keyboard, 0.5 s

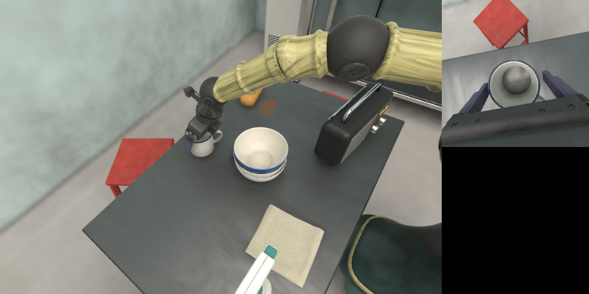R -115 605 545, -31 93 22, 57 0 82, 110. Camera 668, -6 77 63, 100 8 0

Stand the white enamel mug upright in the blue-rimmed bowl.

> f1 x40
